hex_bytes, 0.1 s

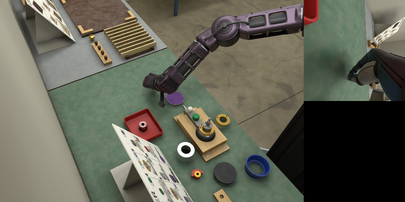R 9 839 751, 23 84 49, -91 0 42, 0, tips 13 33 105, 14 45 106, 5 37 56, -8 34 50, -18 34 45. Base. Camera 861, 0 78 63, 100 0 0

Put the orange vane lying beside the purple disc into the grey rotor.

7E57BA78D80389C79FFFF800800800800800800800800800800800800800800800800800800
